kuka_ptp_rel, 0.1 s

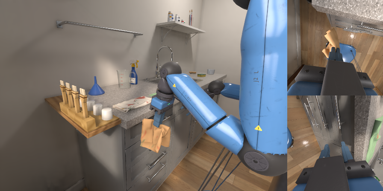R joints -28 -33 132 -19 -64 -60, 359 -140 861, 64 1 -77, 77 1 64, 40. L joints -8 -17 141 -2 -113 8, 335 185 914, 20 0 -98, 2 -100 0, 3. Torso joints 678. Base. Camera 38 599 1199, 64 -70 -31, -73 -68 1

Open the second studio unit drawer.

R: PTP_REL {A1 0.01, A2 0.05, A3 0.27, A4 0.06, A5 -0.29, A6 -0.12}
L: PTP_REL {A1 0.01, A2 0.21, A3 0.25, A4 0.00, A5 -0.46, A6 -0.02}
L: GRIP(0.0)
SET_torso({t1 -8.7})
